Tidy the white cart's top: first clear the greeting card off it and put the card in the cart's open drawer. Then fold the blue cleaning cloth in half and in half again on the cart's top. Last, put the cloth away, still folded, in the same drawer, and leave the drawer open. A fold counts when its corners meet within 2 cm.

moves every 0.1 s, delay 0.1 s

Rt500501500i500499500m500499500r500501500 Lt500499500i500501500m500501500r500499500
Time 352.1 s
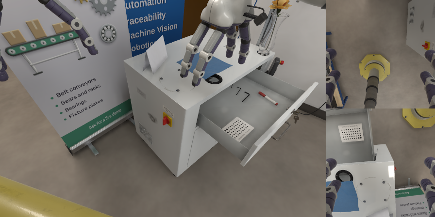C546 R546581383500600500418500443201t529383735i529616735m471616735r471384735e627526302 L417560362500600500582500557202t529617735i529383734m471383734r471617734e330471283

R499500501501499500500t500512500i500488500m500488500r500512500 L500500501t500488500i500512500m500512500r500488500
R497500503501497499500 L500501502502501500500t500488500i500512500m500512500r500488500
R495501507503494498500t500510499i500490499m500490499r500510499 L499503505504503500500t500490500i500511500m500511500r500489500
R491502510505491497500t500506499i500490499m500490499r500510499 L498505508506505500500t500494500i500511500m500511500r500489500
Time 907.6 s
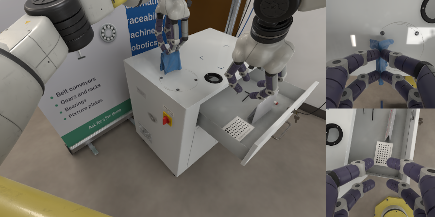C546 R581599375525593528575500433028t529473735i529526734m471527735r471473735e631476268 L510599453500600500562500422000t530511734i529486734m471487734r471512734e436538365

hold
L501504499
L502509497
L505515494
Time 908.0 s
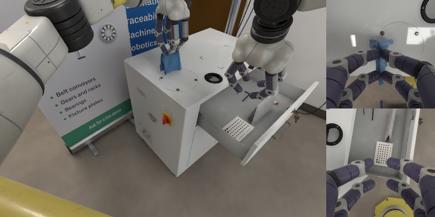C546 R581599375525593528575500433028t529473735i529526734m471527735r471473735e631476269 L510601453500600500562500422000t530511734i529486734m471487734r471512734e435539365

L508519490
L511518485
L514516482
L517513479
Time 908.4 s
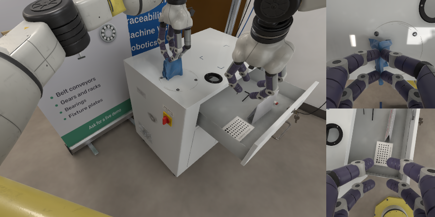C546 R581599375525593528575500433028t529473735i529526734m471527735r471473735e631476268 L514608448499600501562501422000t530511734i529486734m471487734r471512734e432543366

L518511477499501499500
L518512478
L517514478
L517516478
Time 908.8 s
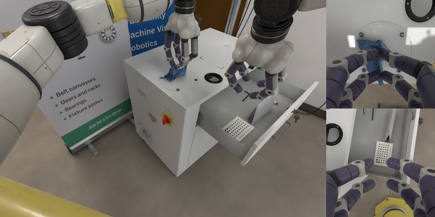C546 R581599375525593528575500433028t529473735i529526734m471527735r471473735e631476269 L522613438500600501562501421000t530511734i529486734m471487734r471512734e429545367

L517516479
L517516479
L517516479
L516516480
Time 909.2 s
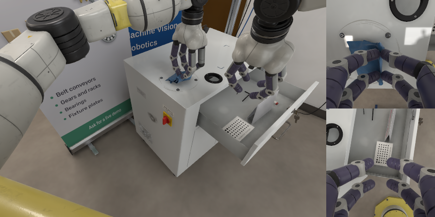C546 R581599375525593528575500433028t529473735i529526734m471527735r471473735e631476269 L529620429500600501562501421000t530511734i529486734m471487734r471512734e429549368

L516515481
L515513481
L513510483
L512508485
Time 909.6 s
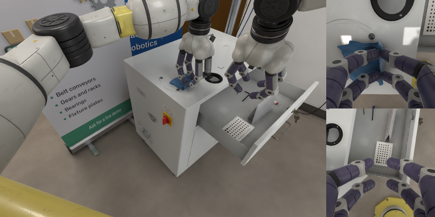C546 R581599375525593528575500433028t529473735i529526734m471527735r471473735e631476269 L536627420500600501562501421000t530511734i529486734m471487734r471512734e431552368

L511507486
L509506490
L505503494
L502501497
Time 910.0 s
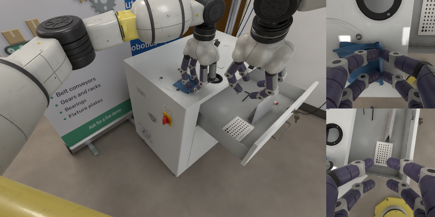C546 R581599375525593528575500433028t529473735i529526734m471527735r471473735e631476269 L540629415500600500562500421000t530511734i529486734m471487734r471512734e432554368

hold
hold
hold
hold
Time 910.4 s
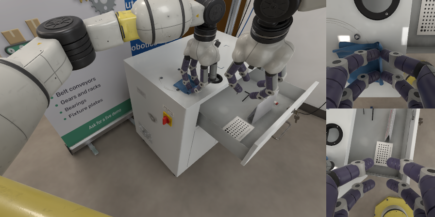C546 R581599375525593528575500433028t529473735i529526734m471527735r471473735e631476268 L540629415500600500562500421000t530511734i529486734m471487734r471512734e432554367

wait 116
Rt500496500i500505500m500505500r500495500
Rt500492500i500508500m500508500r500492500 L500499500t500488494i500521491m500519491r500482491
L500498500t500501498i500505497m500503497r500497497
L500497500t500511500i500492500m500491500r500509500
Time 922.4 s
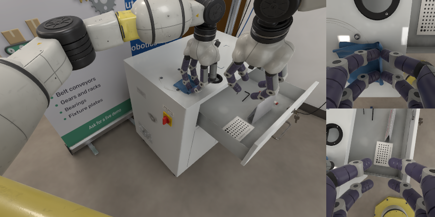C546 R581599375525593528575500433039t529467735i529532734m471532735r471468735e631476268 L540629415500600500562500421000t530511734i529486734m471487734r471513734e432554367

L500496500t500513501i500489501m500488501r500511501
L500495500i500488501m500488502r500512502
L501495500t500503500i500495500m500495501r500505501
L501494500i500499500m500499500
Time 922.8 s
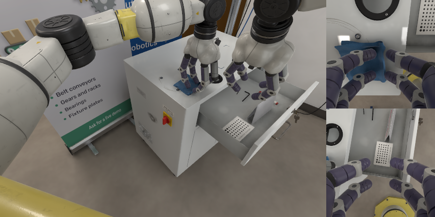C546 R581599375525593528575500433044t529465735i529534734m471534735r471465735e631476268 L540627415500600500562500421022t530524735i529476734m471476735r471524734e432553367

L500490499m500501500
R499500501 L499485499
R495501505499501501500 L493481501501502499500
R490503509498501502500 L486480504502504497500
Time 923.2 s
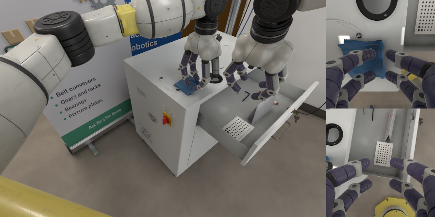C546 R581599376525593527574500433044t529465735i529534734m471534735r471465735e631476269 L540622415501600500561500421022t530524734i529476735m471476735r471524735e433551367

R484506515497502503500e488509516 L476482508502507494500
R480508520497503503500 L468485511502509492500
R477509523496503504500 L461487514502511490500
R474510526495503505500 L457488515502513489500
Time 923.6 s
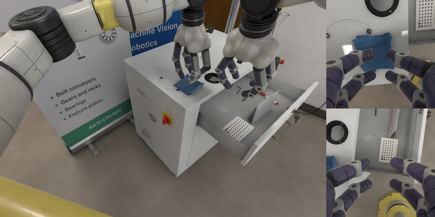C546 R574601383521595522572500431044t529465735i529534734m471535735r471465735e626480276 L530614418510599505552499414022t530524734i529476735m471476735r471524735e418549369

R473510528495503506500 L456490515503513488500
R472511528496503506500 L455490516503513488500e434512493
R472513528496503506500 L456493516502513488500e441513491
R472515529496504506500 L457497515502513489500
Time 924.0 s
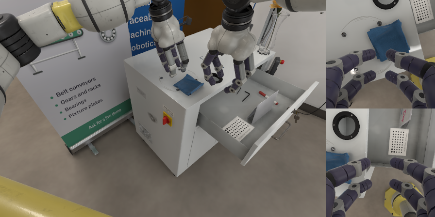C546 R562606394513598512568500427044t529465735i529534734m471535735r471465735e618492289 L512610425527596507533497406022t530524734i529476735m471476735r471524735e389553368

R470519531496504506500 L457503515503512489500
R469519532496504506500e467535528 L457505516503512489500
R471517527496503505500e468533523 L462507514502511490500
R477515523498503504500e472529519 L469506512502509492500
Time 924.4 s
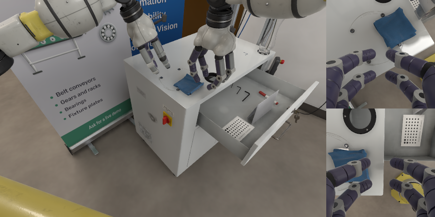C546 R549613406504600502564499423044t529465735i529534734m471535735r471465735e605508302 L495610432543590504514498401022t530524734i529476735m471476735r471524735e367561363

R485512517499502503500e481521511 L479504508502505495500
R491507511 L487502505501503497500
R497502505 L494501501
R499500501502500500500
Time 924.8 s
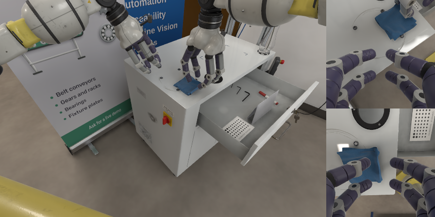C546 R542618413500600499562499422044t529465735i529534734m471535735r471465735e595520309 L487611435550586502505499400022t530524734i529476735m471476735r471524735e357566359

R500500500
hold
R500501500
R498505501501500501500
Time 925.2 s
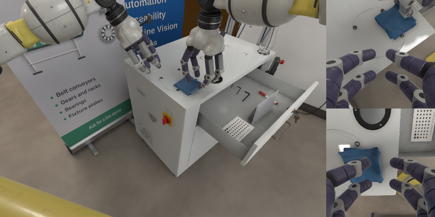C546 R542618413500600500562500422044t529465735i529534734m471535735r471465735e595519309 L487611435550587502506500400022t530524734i529476735m471476735r471524735e357566359

R496509503501499501500
R493516505501498501500 L500500501
R491520506502497501500
R493519504502498501500
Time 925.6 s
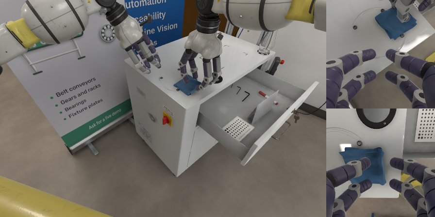C546 R540623414499600501564502423044t529465735i529534734m471535735r471465735e595521309 L487611435550587503506500400022t530524734i529476735m471476735r471524735e357566359

R497513503
R499510501
R500510501
R500508501
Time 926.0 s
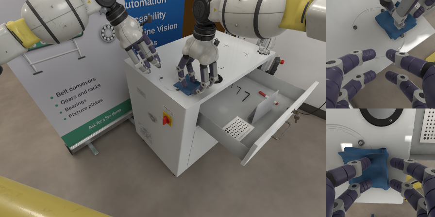C546 R538629415498600502564503424044t529465735i529534734m471535735r471465735e594525311 L487611435550587503506500400022t530524734i529476735m471476735r471524735e357566359

R500504501
R500501500
hold
hold
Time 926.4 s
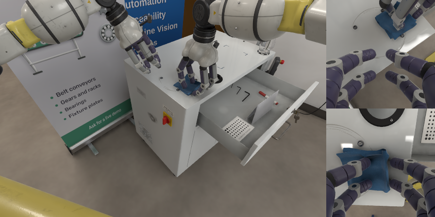C546 R538630416498600503564503424044t529465735i529534734m471535735r471465734e594526311 L487611435550587503506500400022t530524734i529476735m471476735r471524735e357566359

R498501502t500505500i500496500m500494500r500505500
R497501503
R497501503t500505500i500496500m500494500r500505500
R498501503t500505500i500496500m500494500r500504500
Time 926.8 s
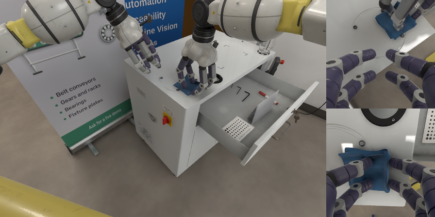C546 R537630417498600503564503424036t529469735i529531734m471530735r471470734e594527311 L487611435550587502506500400022t530524734i529476735m471476735r471524735e357566359

R498501503t500505500i500496500m500494500r500504500
R497501503t500505500i500496500m500494500r500504500
R497501502t500505500i500496500m500494500r500504500
R498501502t500505500i500496500m500494500r500504501
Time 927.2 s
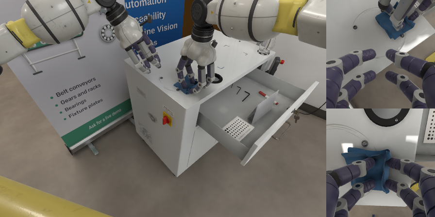C546 R536630418498600503565503424025t529476735i529527734m471523735r471475734e592528312 L487611435550587502506500400022t530524734i529476735m471476735r471524735e357566359

R498501502t500505500i500496500m500494499r500504500
R498501502t500505500i500495500m500494500r500504500
R498501503t500505500m500495500r500505500
R498501503t500505500i500495500m500495500
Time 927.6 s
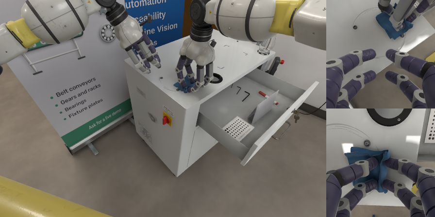C546 R535630419498600503565503424014t529482735i529522734m471516735r471480734e590529312 L487611435550587503506500400022t530524734i529476735m471476735r471524735e357566359

R498502502t500505500i500495500m500494499r500504500
R498502502t500505500i500495500m500494499r500505500
Rt500505500i500495500m500493499r500505500
R499502501t500506500i500495500m500498500r500506500
